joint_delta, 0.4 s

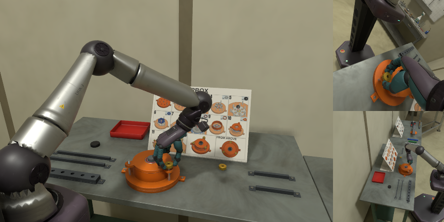R joints 6 58 -47 79 -137 -100 -3, 438 -214 90, 1 0 -100, -53 85 0, 25, tips 15 26 124, 24 66 125, 7 66 125, -9 40 65, -21 39 59. Torso joints 716. Base. Camera -298 -445 586, 89 29 -36, 30 -95 -1

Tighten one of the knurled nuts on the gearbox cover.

R517491487535588515617482t502516496i499491497m499491497r500500498l500500498 B500500500
